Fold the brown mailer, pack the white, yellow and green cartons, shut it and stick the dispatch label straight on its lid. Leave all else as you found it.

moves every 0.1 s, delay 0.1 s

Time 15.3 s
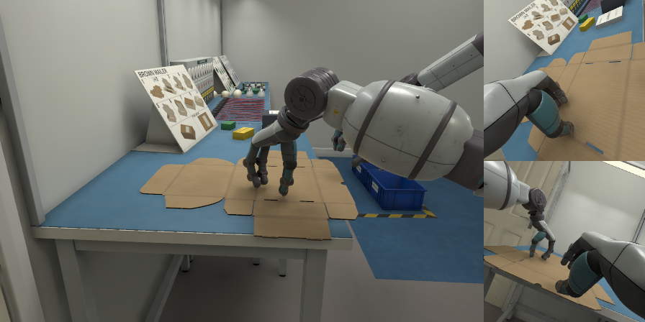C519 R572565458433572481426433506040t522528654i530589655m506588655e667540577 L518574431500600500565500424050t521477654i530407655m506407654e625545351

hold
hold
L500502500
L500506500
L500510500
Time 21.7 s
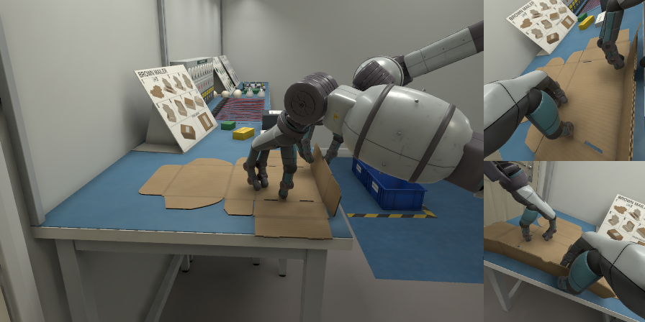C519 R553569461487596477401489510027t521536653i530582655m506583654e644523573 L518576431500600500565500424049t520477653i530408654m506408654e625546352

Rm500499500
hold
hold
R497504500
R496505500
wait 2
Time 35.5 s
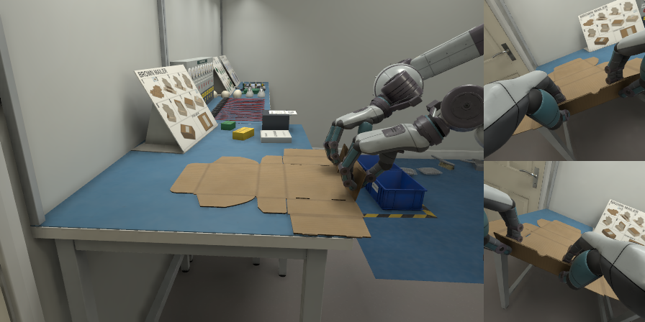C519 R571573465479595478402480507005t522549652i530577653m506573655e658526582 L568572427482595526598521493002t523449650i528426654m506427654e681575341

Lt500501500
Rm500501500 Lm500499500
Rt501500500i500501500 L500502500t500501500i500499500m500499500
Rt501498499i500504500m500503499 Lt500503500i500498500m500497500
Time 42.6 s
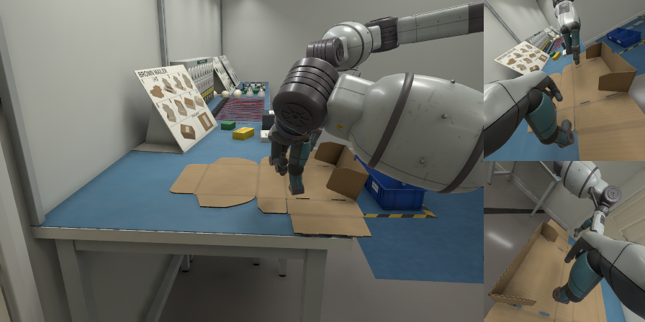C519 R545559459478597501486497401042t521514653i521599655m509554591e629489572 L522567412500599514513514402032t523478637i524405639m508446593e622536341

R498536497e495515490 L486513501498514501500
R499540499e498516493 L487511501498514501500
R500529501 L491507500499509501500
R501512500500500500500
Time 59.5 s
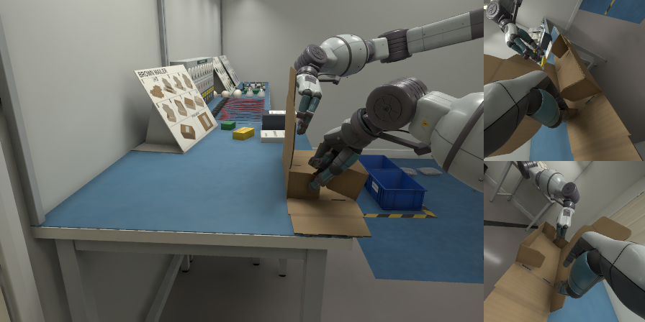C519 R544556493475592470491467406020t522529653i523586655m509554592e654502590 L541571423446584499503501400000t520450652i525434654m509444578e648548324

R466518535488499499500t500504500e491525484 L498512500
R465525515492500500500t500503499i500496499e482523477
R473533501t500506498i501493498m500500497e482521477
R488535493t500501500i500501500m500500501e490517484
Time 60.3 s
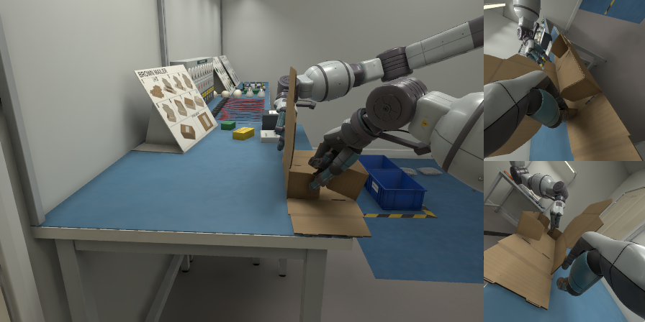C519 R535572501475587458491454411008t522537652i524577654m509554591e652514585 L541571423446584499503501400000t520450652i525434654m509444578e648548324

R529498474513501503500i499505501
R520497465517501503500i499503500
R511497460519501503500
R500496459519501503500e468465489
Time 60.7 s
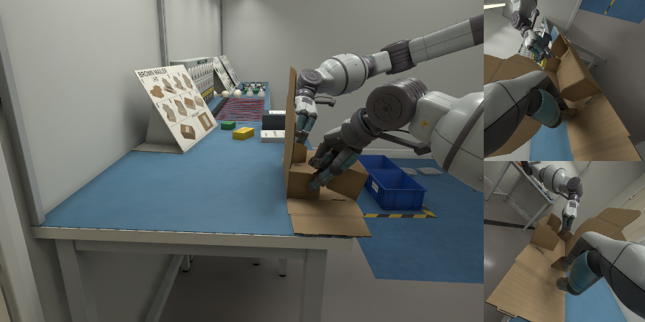C519 R546571491471592476491472404013t521534654i523581655m509554593e652504589 L541571423446584499503501400000t520450652i525434654m509444578e648548324

R492497460519500502500i499504500
R481497466517500502500
R475498471513500502500
R480499483507501501500
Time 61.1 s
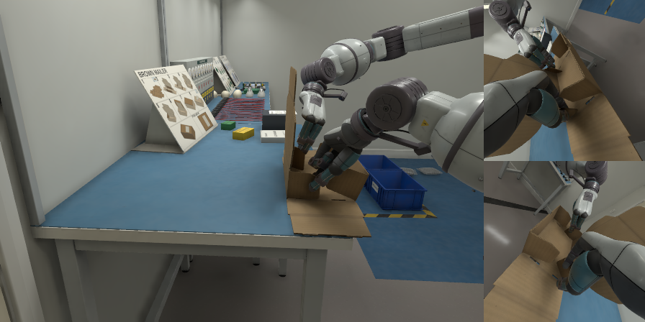C519 R542570477467594499491496400014t521534654i523583655m509554593e637494579 L541571423446584499503501400000t520450652i525434654m509444578e648548324

Ri500501500
hold
hold
R498502500i500499500
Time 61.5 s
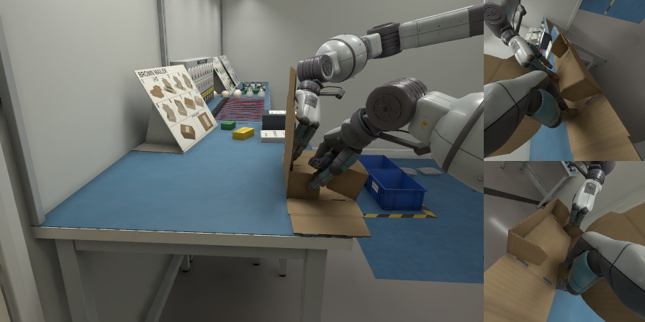C519 R539569475466594503490500400014t521534654i523583655m509554593e635493577 L541571423446584499503501400000t520450652i525434654m509444578e648548324

R500502502t500498500i499502500
R511503515499500501500t500497500i499503500e515497516
R524503531497500503500t500498500e532497531
R527502545495500506500t500496500i499505500e547500541
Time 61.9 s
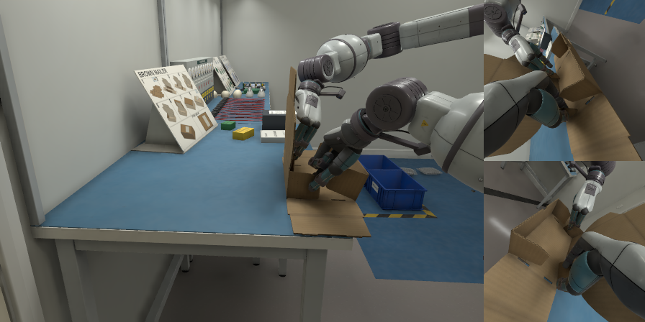C519 R542569478465594502490499400017t521532654i523585655m509554593e640492583 L541571423446584499503501400000t520450652i525434654m509444578e648548324

R524499549493500508500t500498500i500501500e554503541 L498511500
R522497549493501509500e555503537
R523495546493501508500t500501500i500498500e556501534
R530497539494501508500t500503500i500498500e555498530
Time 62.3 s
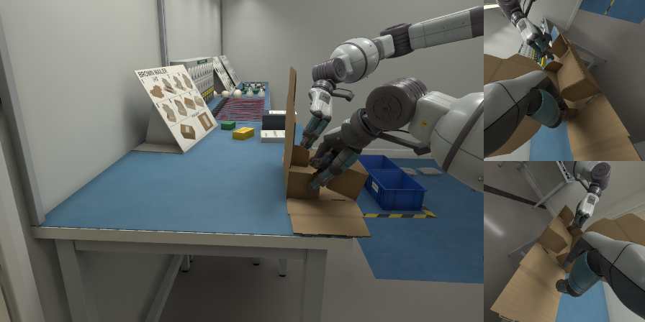C519 R552568497454589495490489401020t521530654i522587655m509554593e662493598 L541571423446584499503501400000t520450652i525434654m509444578e648548324

R538498533495501509500e556495527 L498512500
R543500528496501509500
R544503524496501508500t501505499i501495499m500500499
R534509516496501508500t500501500i500499500m499500500
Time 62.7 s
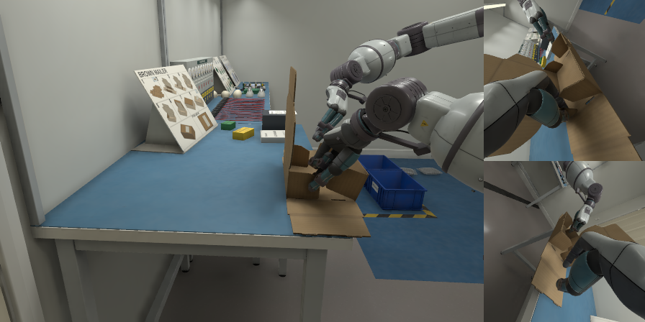C519 R567566509444582490491481402016t521533653i523585655m509554593e686490608 L541571423446584499503501400000t520450652i525434654m509444578e648548324

R524514509496502508500t500501500i500497500
R517518505497502508500t500505499i500496499m500500499e522505504
R514517504497502507500t500502500i500499500m500500501e521509503
R510515502498501506500t500501500i500497500e518514501
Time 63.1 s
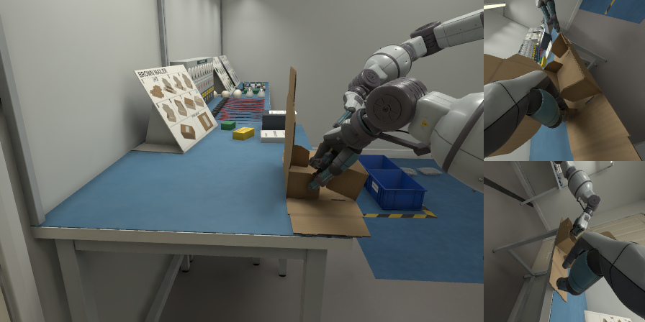C519 R577571513434574488490476404010t522537653i523581654m508554592e697492611 L541571423446584499503501400000t520450652i525434654m509444578e648548324

R506513501498501505500t500504499i500496499m500500499e515517499
R503511500498500504500t500499500i500501500m500501500
R503512500498501504500t500499501i500500501
R504512500498501504500t500504499i500497499m500500499
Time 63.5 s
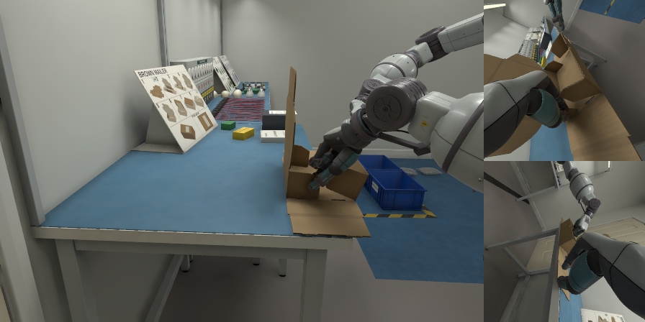C519 R580575514430570486491472405009t522538653i523580654m508554592e703500610 L541571423446584499503501400000t520450652i525434654m509444578e648548324

R504512500498501504500t500499500i500501500m500500501
R503512501499501504500t500499500i500500501m500500501
R500519500498501504500i500501501
R495528500498501505500
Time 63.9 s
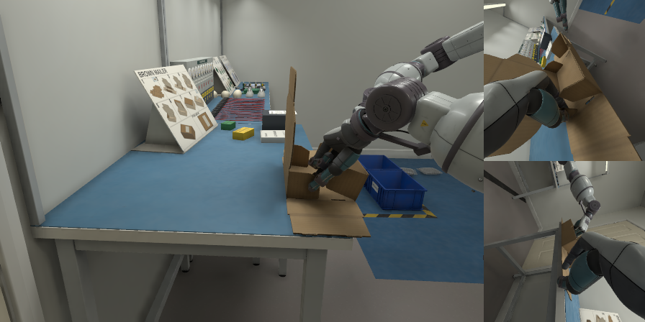C519 R582579514425565486491469405009t522538653i523580655m508555593e710510607 L541571423446584499503501400000t520450652i525434654m509444578e648548324

R494531500497502505500e516545482
R495519500e510527488
R497507500e504509496
Re501502499
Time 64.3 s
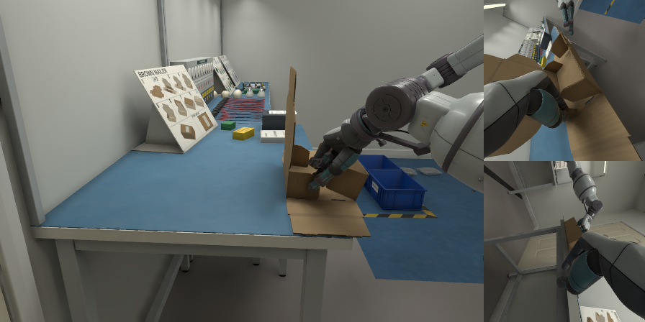C519 R581588514422560485491465407009t522537653i524579655m508555593e714523602 L541571423446584499503501400000t520450652i525434654m509444578e648548324

hold
hold
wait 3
R498502501
hold
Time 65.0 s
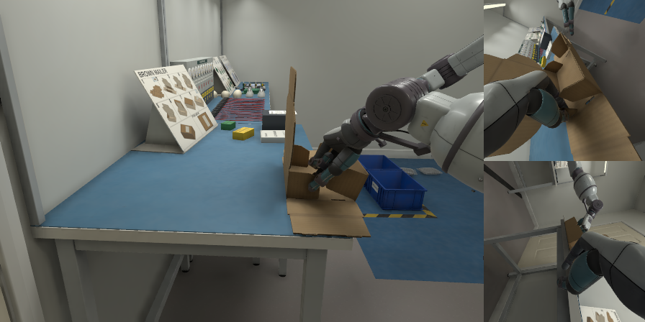C519 R581588514422561485491466407009t522537653i524579655m508555593e714523602 L541571423446584499503501400000t520450652i525434654m509444578e648548324

R498502500
hold
hold
R487500501
R476498502e485506496
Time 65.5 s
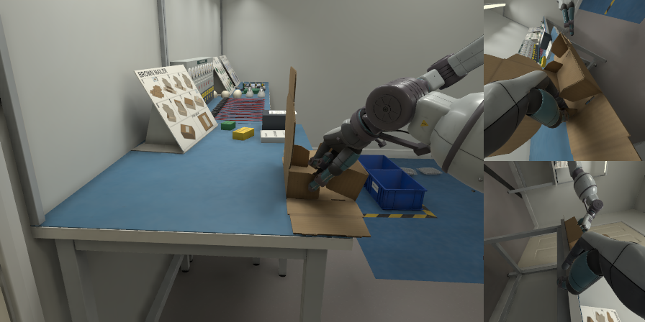C519 R581588514422561485491466407009t522537653i524579655m508555593e713523602 L541571423446584499503501400000t520450652i525434654m509444578e648548324

R474493502e485507495
R481489501498499499500e491504497
R489480501496499499500e495497501
R494473500494499498500e498492504
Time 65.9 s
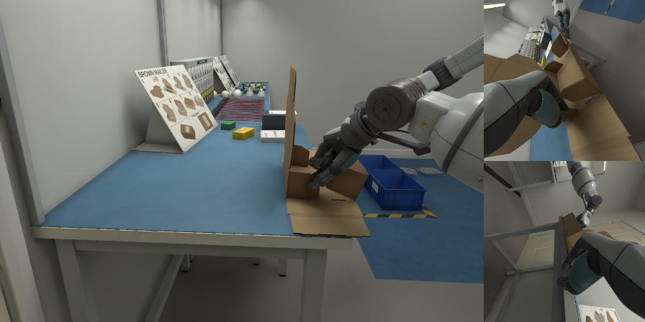C519 R572584515422561484492464407009t522537653i524578655m508555593e709524601 L541571423446584499503501400000t520450652i525434654m509444578e648548324

R496465495492499496500e497488506
R496459489490498495500i499501500e493486506
R495459480489497494500e486485506
R493462474490496493500e480486504
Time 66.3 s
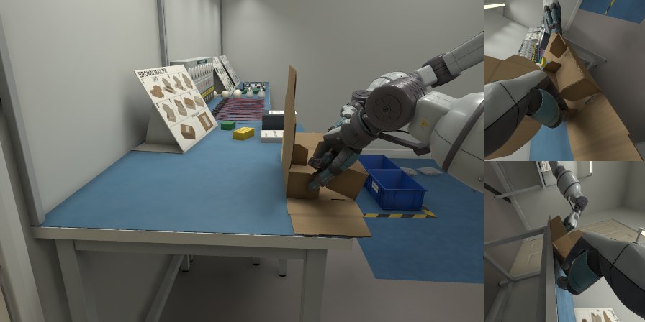C519 R571569512426562475491454412008t522537653i524578654m508555593e706518604 L541571423446584499503501400000t520450652i525434654m509444578e648548324

R492467468492495492500i499502501e474491500
R490472465494494491500e469494497
R488478460496494490500e464500492
R485482459497493489500t500499500i499503500e459505487
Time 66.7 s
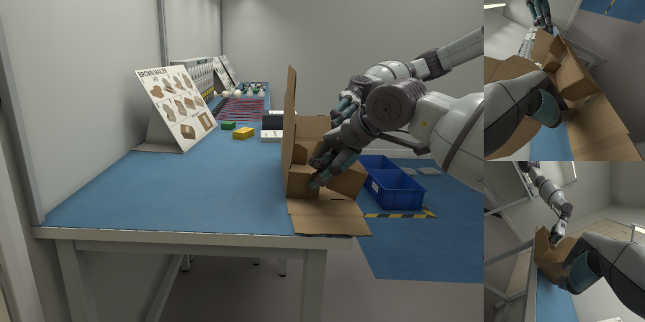C519 R569557498435567463492446416009t522537653i523578655m508555593e694516603 L541571423446584499503501400000t520450652i525434654m509444578e647548324

R481489463499493488500e456506484
R478497470501492486500i499503500e453503483
R475503478504492486500t500498500i499505500e451497482
R475508483506492485500
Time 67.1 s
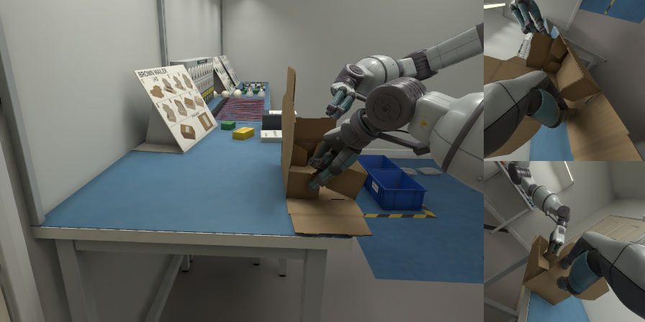C519 R562553484452576457492447415009t521536653i523578654m508555593e675517596 L541571423446584499503501400000t520450652i525434654m509444578e647548324

R476512489509493485500t500497500i498509501 L498510499
R478515493511494486500i498509501 L498509499
R481515498512495487500t500497500i498509501 L498508499
R484515500513496487500t500499500 L498507500
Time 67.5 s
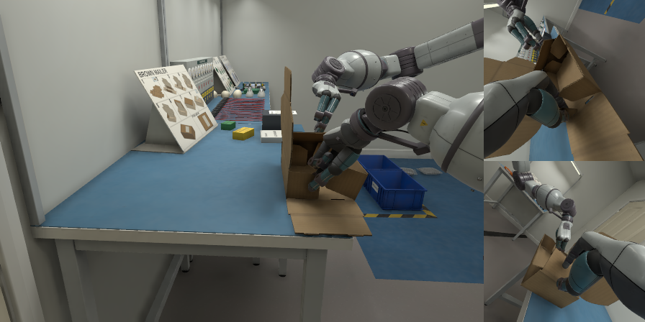C519 R555557480472589463492460409016t521533653i522585655m508555593e658514589 L541571423446584499503501400000t520450652i525434654m509444578e647548324

R486515501515497489500t500499500i499503500 L498505500
R488517500517498490500t500502500i500498500e468481484 L497504500
R493520499516499492500t500503500i501493499
R496522499513500494500t500504500i501490499 L497502500
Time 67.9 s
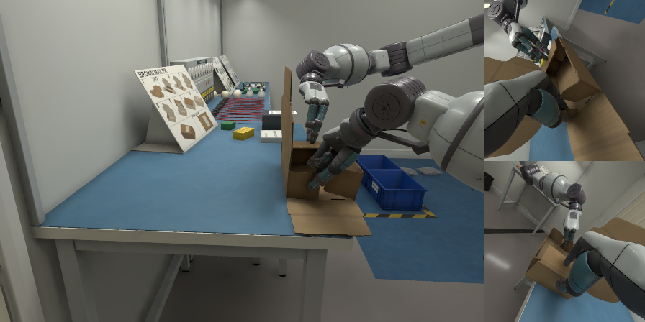C519 R551561480487597480491479403020t521533653i522592655m508555593e646507582 L541571423447585499503500400000t520450652i525434654m509444578e647548324

R499527500509500497500t500503500i501492499 L497501500
R500525500t500499500i500498500
R501515500502500500500t500503499i500496499m500500498 L498501500
Rm500500497
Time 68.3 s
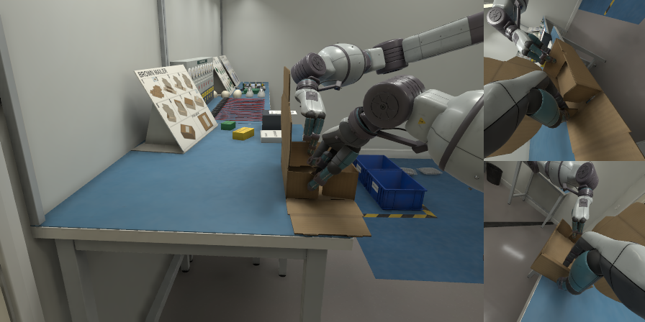C519 R550569480491599490491489401015t521536653i522587655m508555593e643508580 L540570423447585499503500400000t520450652i525434654m509444578e647548324

Ri501495499m500500497
Rt500502499i500495499m500500497
R501503501t500502500
hold
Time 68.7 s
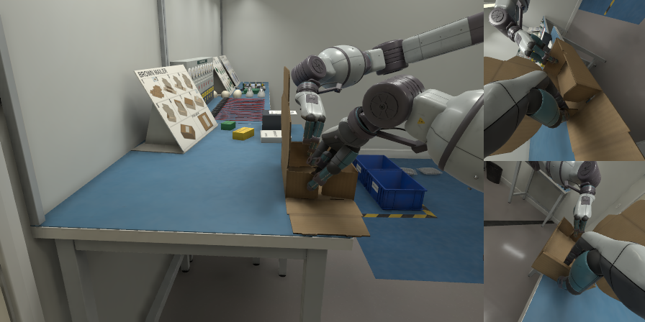C519 R550570480491599490491489401010t522540652i523585654m508555589e643508580 L540570423447585499503500400000t520450652i525434654m509444578e646548324

hold
Rt500501500i500496500
hold
Rt500501500i501495500
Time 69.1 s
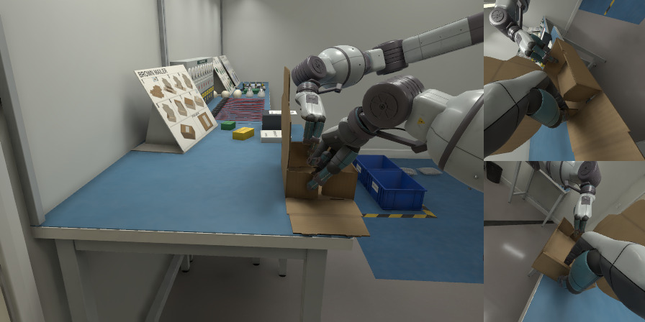C519 R550570480491599490491489401009t522541652i523584654m508555588e643508580 L540570423447585499503500400000t520450652i525434654m509444578e646548324

Rt500502500i501494499
Rt500503499i501493498m500500499
Rt500504499i501492498
Rt500505499i501492499m500500499
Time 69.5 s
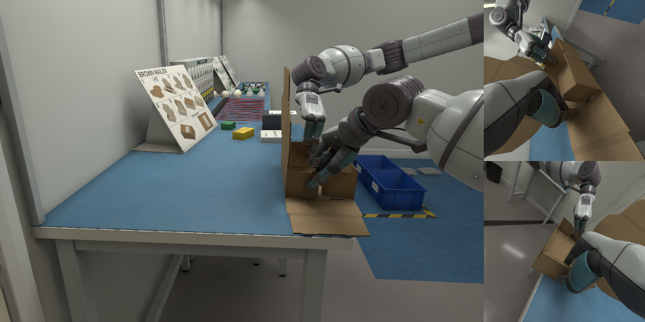C519 R550570480491599490491490401006t522542652i523582654m508555588e643508580 L540570423447585499503500400000t520450652i525434654m509444578e646548324

Rt500506499i501492499m500500499
Ri501492498m500500499
Rt501508498i502490497m500500499
Rt501508498i502489498m500500498
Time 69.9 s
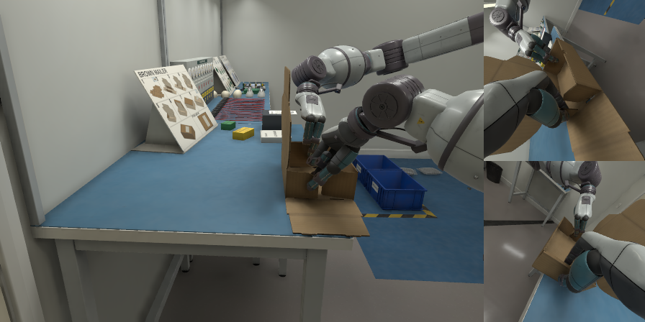C519 R551570480491599490491489401003t522544652i523580654m509555587e643508580 L540570423447585499503500400000t520450652i525434654m509444578e646548324

R500501500t501509497i501489497
Rt501510497i501488497
Rt501512496i502487496m500500499
Rt501513496i502486496
hold
Rt502514495i503484495m500500499
Rt502515495m500500498
Rt502516495i503483495
Rt502517494i502482494
Rt502518494i502481494m500500499
Ri503480494
Rt502514495i502484495
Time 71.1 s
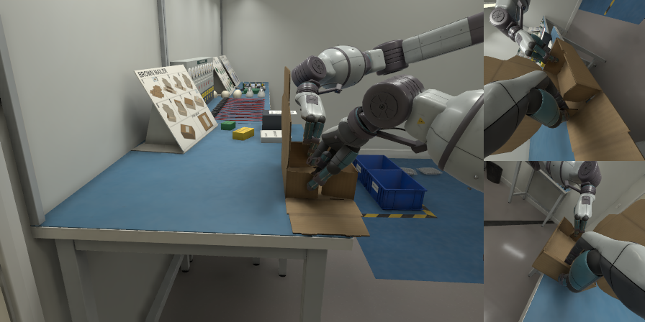C519 R551570480491599490491489401002t522545652i523579654m509555582e643508580 L540570423447585499503500400000t520450652i525434654m509444578e646548324

Rt501505499i501495499
Rt500500501i500498500m500500511
Rt501510497i502487497m500500508
Rt502521492i504477492m500500502
Rt503525490i505474490m500500496
Rt503525490i505474490m500500496
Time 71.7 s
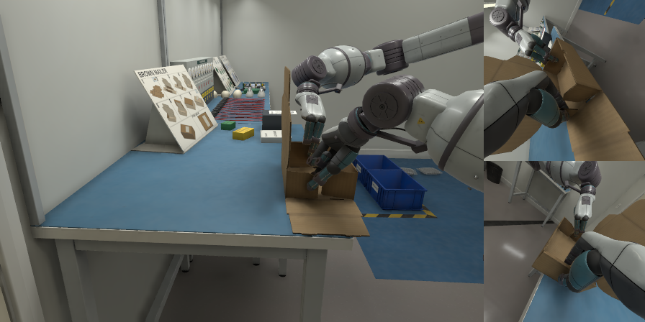C519 R551570480491599490491489401001t522545652i524578654m509554588e643508580 L540570423447585499503500400000t520450652i525434654m509444578e647548324

Rm500500496
Rm500500496
Rm500500496
Lt504474489
